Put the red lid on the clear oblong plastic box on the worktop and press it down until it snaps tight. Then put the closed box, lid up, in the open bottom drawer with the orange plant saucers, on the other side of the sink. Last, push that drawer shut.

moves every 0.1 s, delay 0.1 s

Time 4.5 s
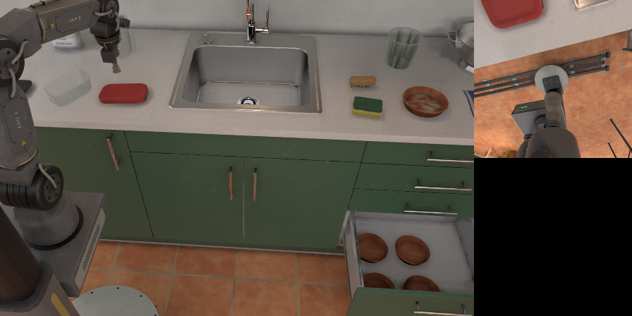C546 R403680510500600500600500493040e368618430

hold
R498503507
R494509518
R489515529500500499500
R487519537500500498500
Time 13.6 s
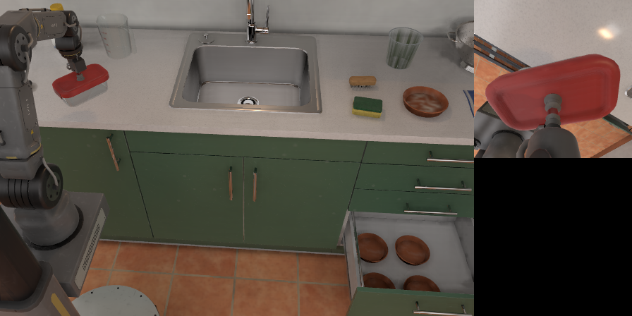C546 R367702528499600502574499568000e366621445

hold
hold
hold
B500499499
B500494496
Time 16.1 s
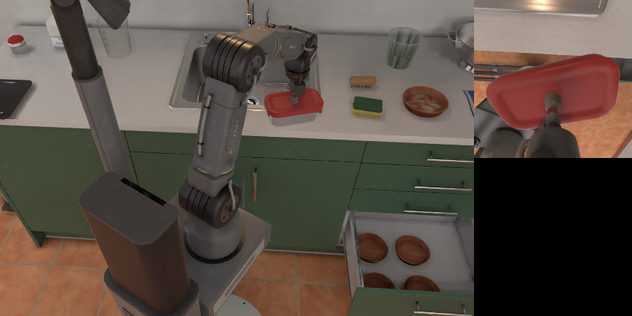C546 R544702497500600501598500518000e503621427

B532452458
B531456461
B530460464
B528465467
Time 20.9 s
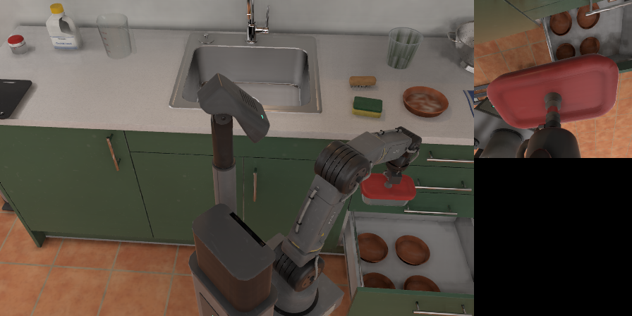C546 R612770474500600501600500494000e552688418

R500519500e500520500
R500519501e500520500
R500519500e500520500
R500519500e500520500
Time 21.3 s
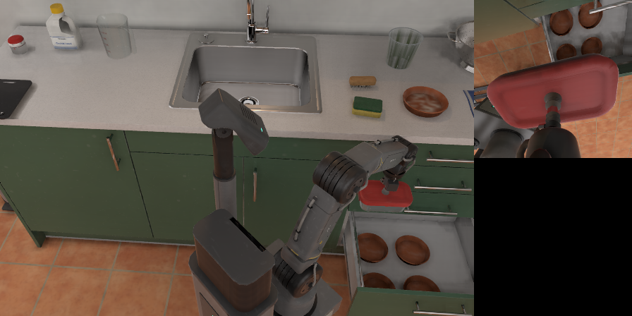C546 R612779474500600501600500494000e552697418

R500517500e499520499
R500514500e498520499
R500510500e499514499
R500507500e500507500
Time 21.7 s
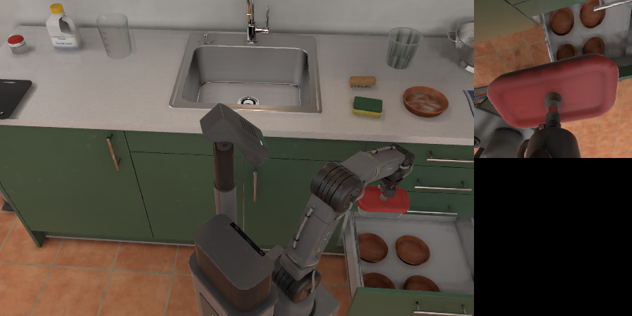C546 R612785474500600501600500494000e552705418

Re500503500
hold
hold
R508511500
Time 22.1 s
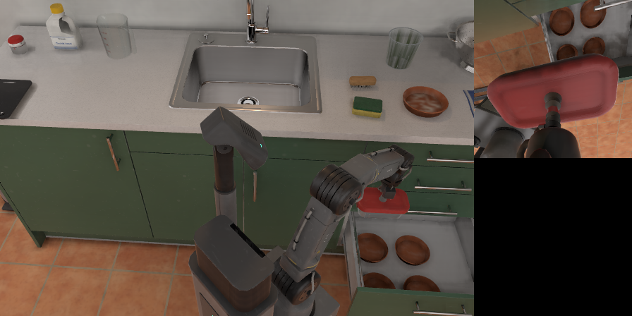C546 R612786474500600501600500494000e552706418

R517522501
R524531502
R528536502
R530539502
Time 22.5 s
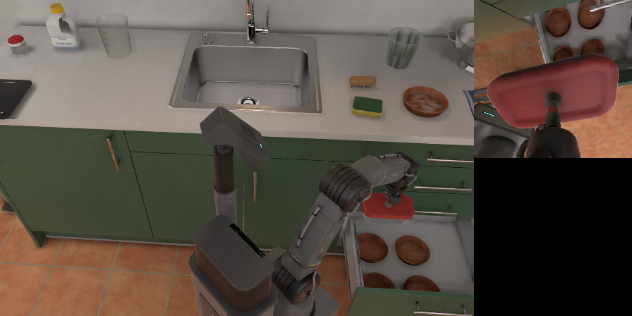C546 R622799474500600501600500493000e562710424

R531540503
R531541503
R531540502500500500500
R531540502
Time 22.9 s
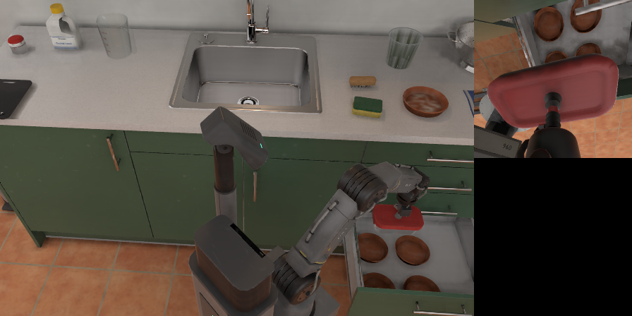C546 R636817475499600501600501493000e576721431

R529542503
R527544503499501499500
R524545503
R521546503
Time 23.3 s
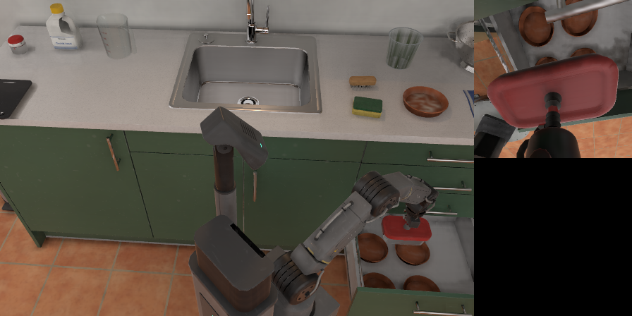C546 R648836477500600500600500493000e589736437

R519547503
R515548503
R512549503
R509550503
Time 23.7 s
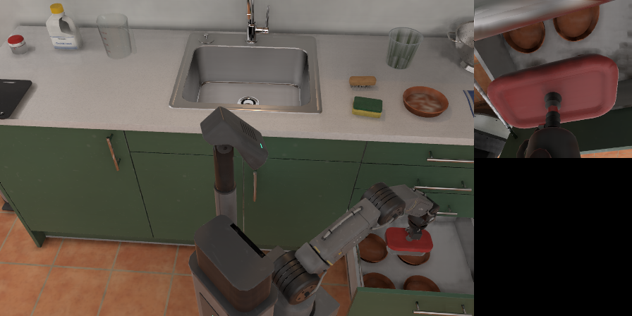C546 R655858478500600500600500493000e597754441

R507551504
R504549504
R501546503
R500540503
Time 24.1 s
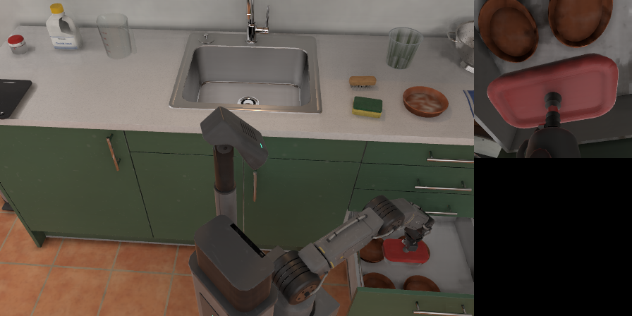C546 R657880479500600500600500493000e602773444

R500535502
R500528502
R500521501
R500511500
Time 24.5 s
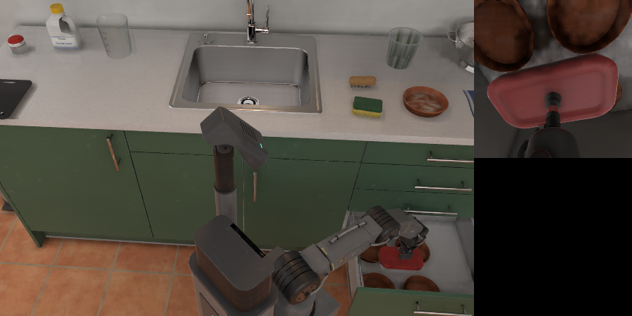C546 R657893480500600500600500493000e602785445

R500503500
hold
hold
R500503500
R500506501
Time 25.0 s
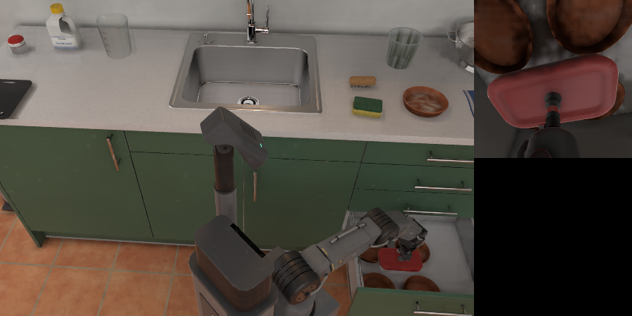C546 R657894480500600500600500493000e602786445

R500508501
R500509500
R500510500
R500512499
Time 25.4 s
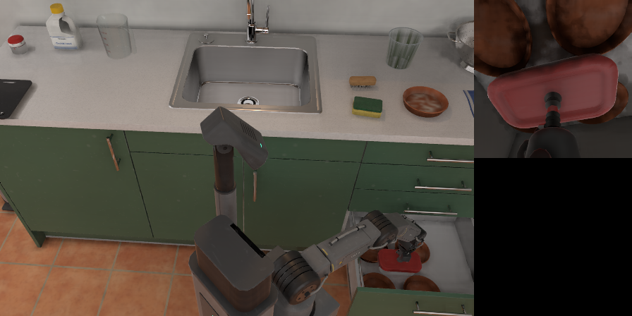C546 R657898480500600500600500493000e602791445

R500512500
R500512500
R500510500
R500509500
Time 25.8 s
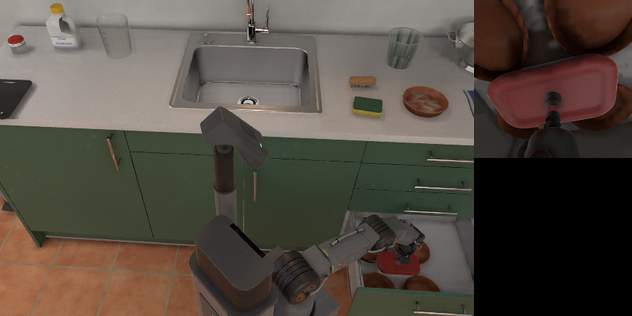C546 R657903480500600500600500493000e601797444

R500508500
R499507500
hold
hold
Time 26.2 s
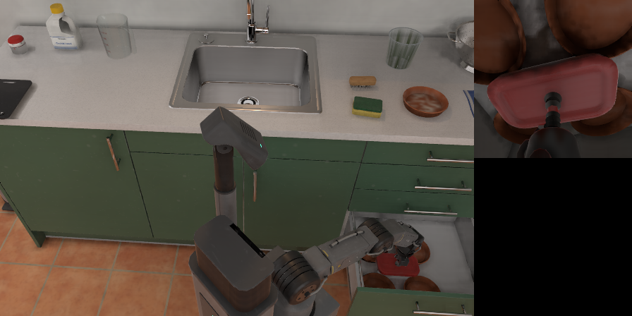C546 R657905480500600500600500493000e601799444

R499503500500500500530
hold
R499502500
hold
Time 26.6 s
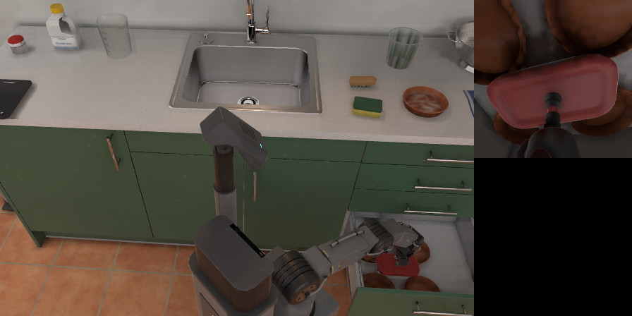C546 R657905480500600500600500493040e601799444

hold
hold
R500499500
R500497500
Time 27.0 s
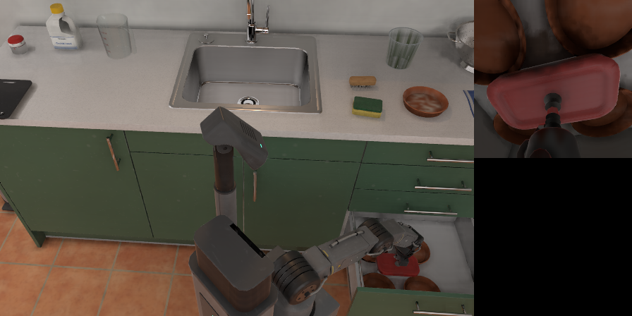C546 R657905480500600500600500493040e601799444

R500489500
R500478500
R500467499
R500457499
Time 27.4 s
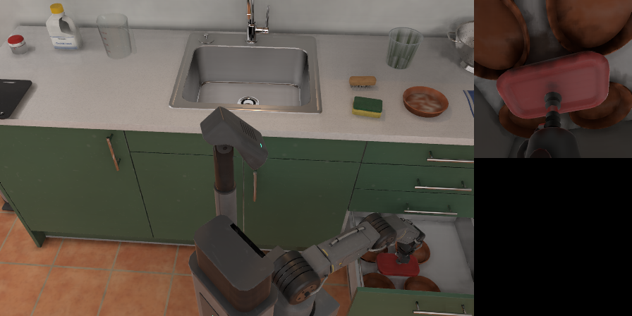C546 R657896480500600500600500493040e602788445

R500451499
R498449496501500500500
R494451490505500500500
R489453483511500500500
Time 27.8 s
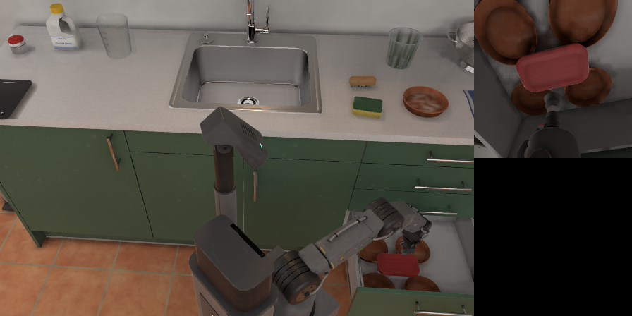C546 R656874478501600504600499493040e601765441

R485459476516500500500
R481466469518500499500
R477473463519500499500
R475478461519499500500
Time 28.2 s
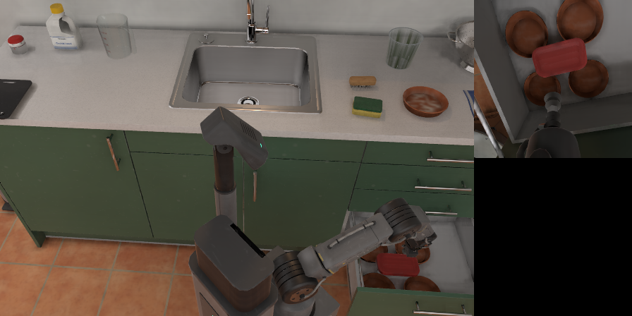C546 R647858465503596529600499492040e602743416

R475481459519499500500
R475482459519500499500
R476482458519500499500
R477484457519500500500
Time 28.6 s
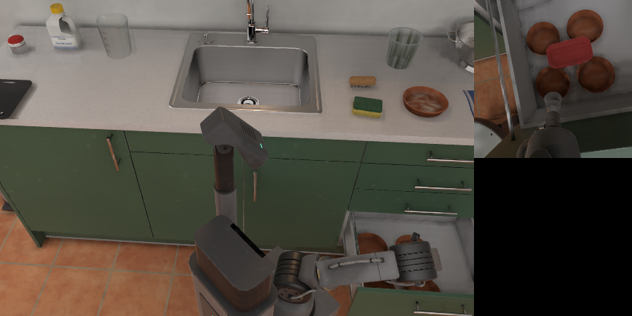C546 R636850446504584554600500493040e598741377

R480487455519500499500
R483492453519499499500e461533418
R488501452520499499500e460542430
R493511452520500499500e461550442
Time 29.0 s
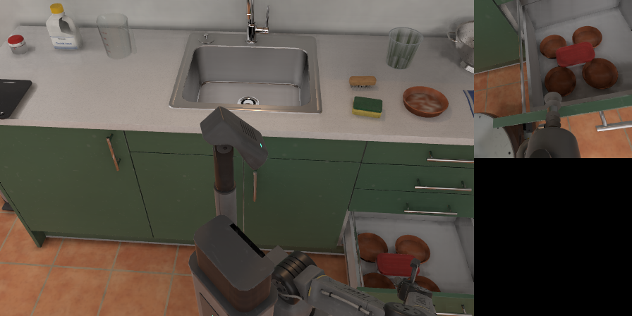C546 R628847426505565576600500493040e582754342

R497523461519500499500e469561456
R499536475517500499500
R499540491513500499500
R500535504508500500500
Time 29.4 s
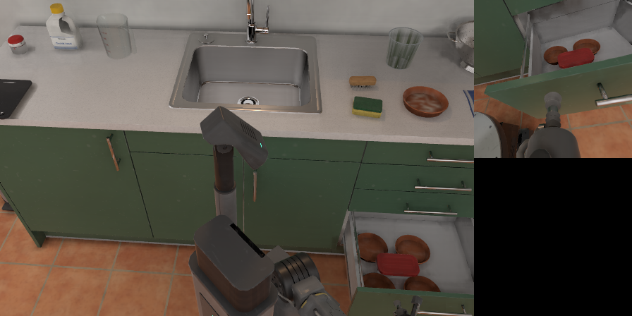C546 R627860414506544590600500493040e572781328

R501526512504500500500
R501515516
R501506513
R501502506
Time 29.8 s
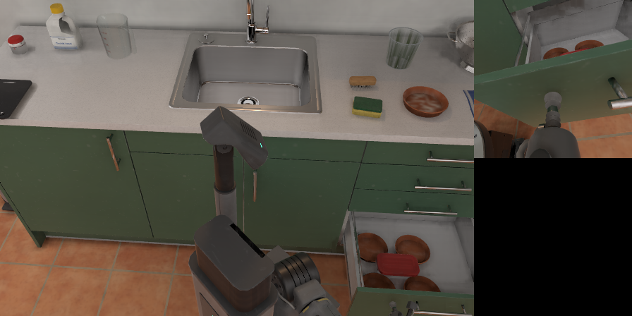C546 R628868420506541591600500493040e575791330

hold
hold
hold
R500499507
R501499515
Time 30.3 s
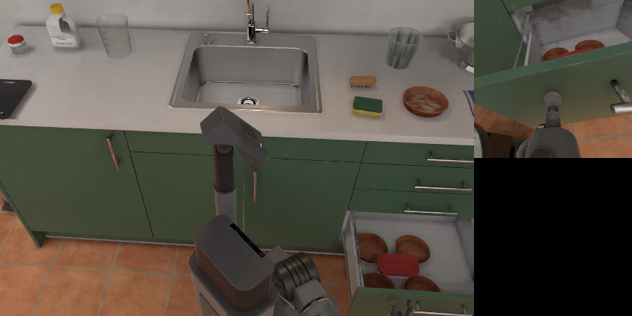C546 R628868421506541591600500493040e576791331

R502500521
R502500527
R502499540
R502499550
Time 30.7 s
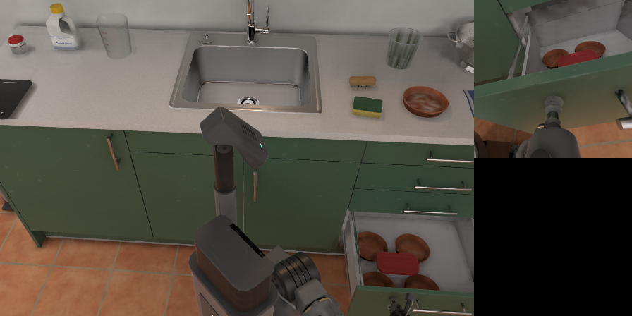C546 R629868430507541591600500493040e581794335

R502499553
R502499553
R502499553
R502499552
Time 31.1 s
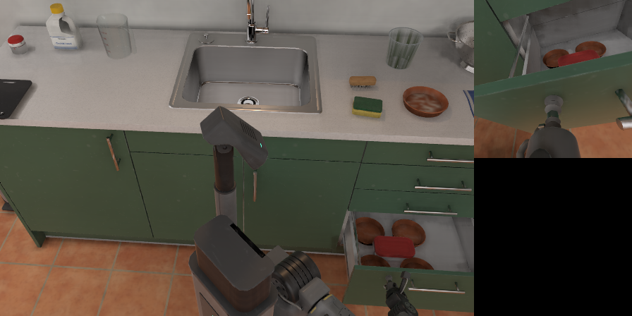C546 R630868452506541591600500493040e592799346

R503499552
R503499552
R503499553
R503500553
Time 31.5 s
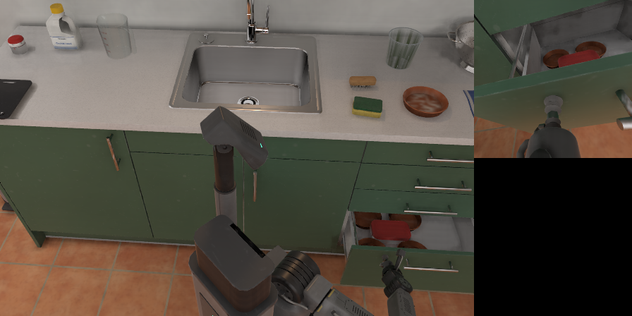C546 R632868473506541591600500493040e602804361

R502500552
R502499551
R502499548
R503499544
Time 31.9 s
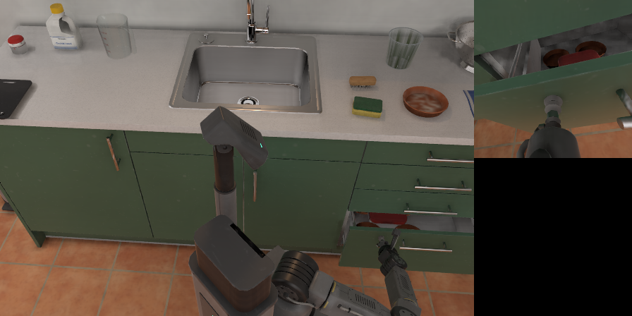C546 R633868495506541591600500493040e608807378

R502500537
R501499531
R501499524
R501499517
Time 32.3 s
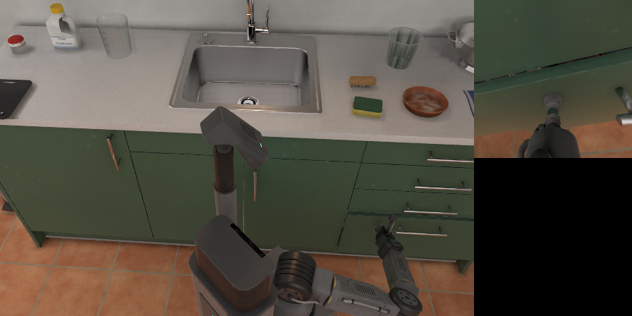C546 R634868510506541591600500493040e610808390

R501500509
hold
hold
R499499504
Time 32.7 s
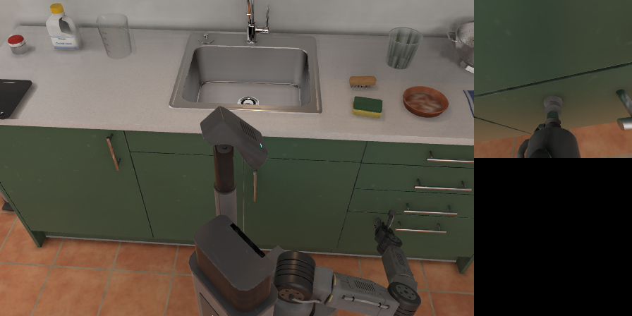C546 R634868512507541591600500493040e611808392

R499499502
R498497491
R498495478
R498494467
R498494463
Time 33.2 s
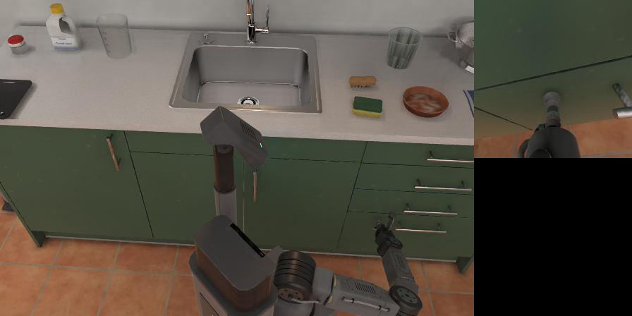C546 R633866505506541591600500493040e610806383

R498494466
R498495474
R499497485
hold
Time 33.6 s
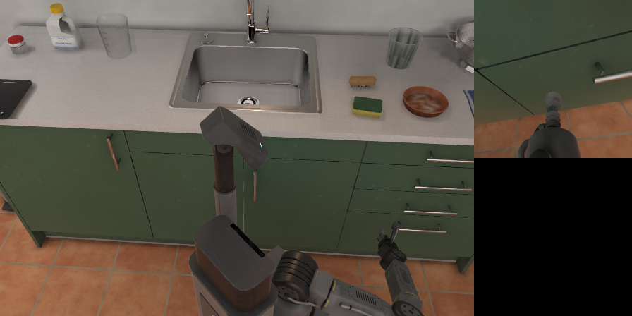C546 R633864492507541591600500493040e607803372

hold
hold
hold
hold
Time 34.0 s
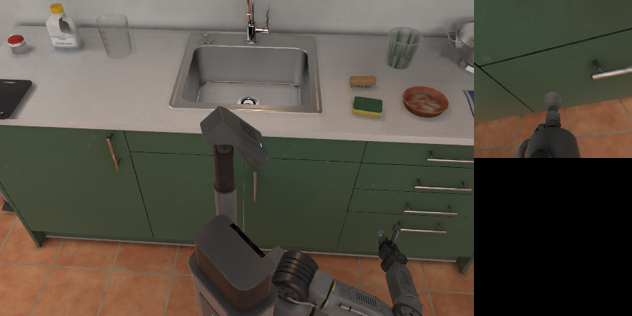C546 R633864492506541591600500493040e607803372

hold
hold
hold
hold
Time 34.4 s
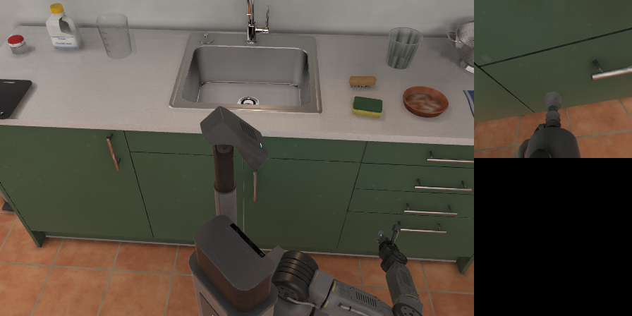C546 R633864492506541591600500493040e607803372

done
